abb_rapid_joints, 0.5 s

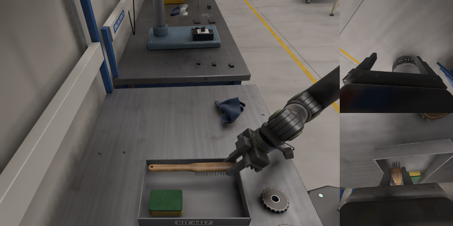R joints 26 28 92 2 -94 -134, 610 -443 968, 40 -41 -82, 71 70 0, 29. L joints 44 9 54 10 -97 5, 641 234 860, 0 0 -100, 0 -100 0, 110. Torso joints 789. Camera 1010 -242 1547, -50 -57 -65, -72 69 -5
T_ROB_R: MoveAbsJ [26.3,27.7,92.3,2.3,-94.1,-133.9], vmax, fine, tool0;
T_ROB_R: g_MoveTo 29.3;
T_ROB_L: MoveAbsJ [43.7,8.5,54.3,10.1,-96.9,5.4], vmax, fine, tool0;
T_ROB_L: g_MoveTo 110.0;
Set_torso [789.0];

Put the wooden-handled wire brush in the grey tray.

T_ROB_R: MoveAbsJ [24.6,25.9,89.1,0.4,-89.2,-133.8], vmax, fine, tool0;
T_ROB_R: g_MoveTo 46.3;
